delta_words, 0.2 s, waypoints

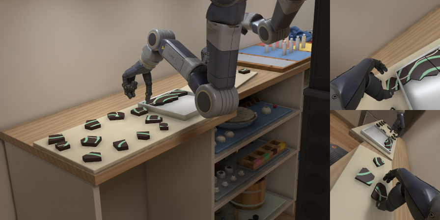R 191 485 1820, -1 100 -1, -74 -2 -68, 64, tips 15 8 124, 23 86 126, 6 87 126, -10 40 66, -22 39 59. L -104 459 1435, -1 100 1, 80 2 -60, 54, tips 15 -12 124, 24 -81 125, 6 -81 125, -10 -40 66, -21 -39 60. Base. Camera 532, -1 34 94, 100 4 0

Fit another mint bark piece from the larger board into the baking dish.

R right 0 open 1t500500500i500500500m500500500r500500500l500500500 L left 5 down 18 near 6 tipaway 0 open 1t500500500i500500500m500500500r500499499l500500500 B500500500
